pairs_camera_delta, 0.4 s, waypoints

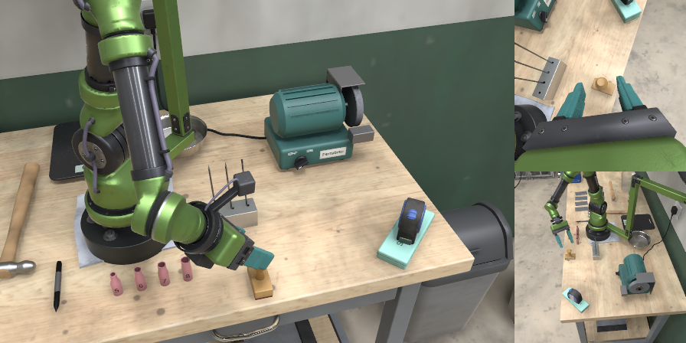R -12 119 781, 49 31 82, 66 47 -58, 58. Camera 700, -1 -77 -64

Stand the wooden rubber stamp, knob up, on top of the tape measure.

position x=+21 y=+29 z=+49 rotation rx=+0.0 ry=-1.3 rz=-0.9
